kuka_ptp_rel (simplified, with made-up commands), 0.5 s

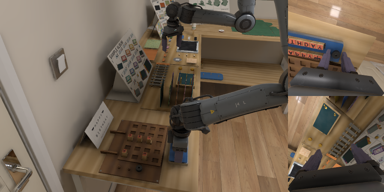R joints -15 4 -1 117 15 -102 32, 340 -272 210, 0 0 -100, 71 71 0, 94. L joints -23 31 -2 91 -49 -53 62, 237 368 40, 0 0 -100, -7 100 0, 36. Torso joints 771. Base. Camera 238 953 735, 18 -79 -58, -98 -20 -2

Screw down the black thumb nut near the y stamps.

L: PTP_REL {A1 -1.19, A2 -17.86, A3 16.76, A4 0.86, A5 6.06, A6 -11.18, A7 29.51}
